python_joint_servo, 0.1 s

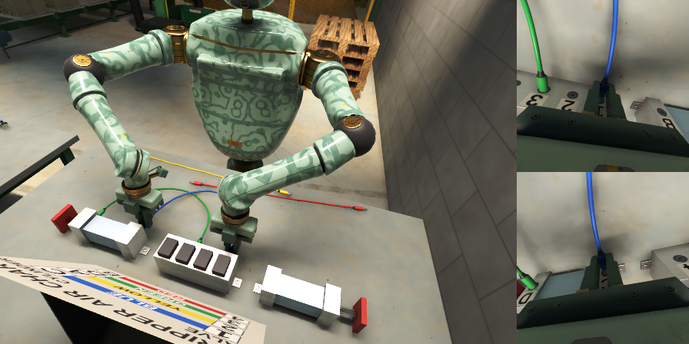R joints 96 25 -117 87 -114 71 -135, 523 -137 897, 12 0 -99, 0 100 0, 13. L joints 93 26 -112 88 -121 75 -135, 523 132 898, 14 0 -99, -1 100 0, 13. Torso joints 363. Base. Camera 869 261 1532, -72 -16 -68, -28 96 7
right.servo_j([1.677, 0.437, -2.039, 1.519, -1.998, 1.233, -2.351])
right.gripper.move(0.013)
left.servo_j([1.620, 0.452, -1.951, 1.532, -2.107, 1.305, -2.347])
left.gripper.move(0.013)
torso.move(0.363)
base.move(0.000, 0.000, 0.000)

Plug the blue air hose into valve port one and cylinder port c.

right.servo_j([1.670, 0.424, -2.033, 1.472, -1.992, 1.220, -2.376])
right.gripper.move(0.000)
left.servo_j([1.610, 0.439, -1.945, 1.479, -2.098, 1.284, -2.384])
left.gripper.move(0.000)
